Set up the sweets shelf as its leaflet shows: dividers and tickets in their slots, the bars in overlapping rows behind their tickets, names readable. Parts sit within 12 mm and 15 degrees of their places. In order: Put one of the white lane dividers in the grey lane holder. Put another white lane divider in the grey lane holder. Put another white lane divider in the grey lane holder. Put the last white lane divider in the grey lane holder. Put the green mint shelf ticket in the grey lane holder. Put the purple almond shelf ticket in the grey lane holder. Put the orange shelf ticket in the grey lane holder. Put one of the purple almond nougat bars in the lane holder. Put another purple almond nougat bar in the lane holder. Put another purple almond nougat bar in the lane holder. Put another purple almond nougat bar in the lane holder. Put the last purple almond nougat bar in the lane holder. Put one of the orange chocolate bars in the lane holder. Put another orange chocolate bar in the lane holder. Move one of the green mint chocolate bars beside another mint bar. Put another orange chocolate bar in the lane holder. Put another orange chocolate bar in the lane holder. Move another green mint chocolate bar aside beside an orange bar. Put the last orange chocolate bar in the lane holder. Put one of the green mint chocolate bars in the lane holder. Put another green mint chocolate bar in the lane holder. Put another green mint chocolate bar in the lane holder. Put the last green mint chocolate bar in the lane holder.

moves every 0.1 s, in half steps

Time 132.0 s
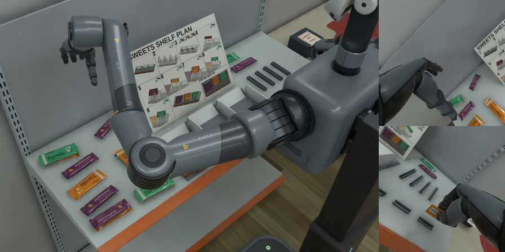C547 R635770599493599508432490572000t516538623i524553625m506553624r486542556e705682519 L435695491498600501550502413096t517513622i529394623m506393625r482393621e484678394

Re507564461
Re500574462
Re493582459
Re486584460
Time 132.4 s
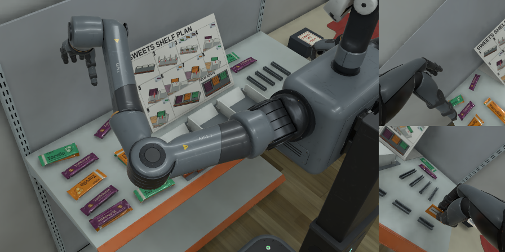C547 R635770599493599507432490572000t516538623i524553625m506553624r486542556e705698511 L435695491498600501550502413096t517513622i529394623m506393625r482393621e484679395

Re477586459
Re468588461
Re458590464
Re449588466
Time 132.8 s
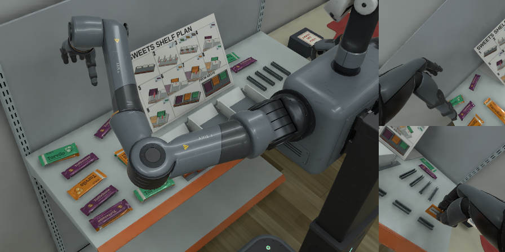C547 R635770599493599508432490572000t516538623i524553625m506553624r486542556e698717502 L435695491498600501550502413096t517513622i529394623m506393625r482393621e484679394

Re440584471
Re433580475
Re425576481
Re419570486
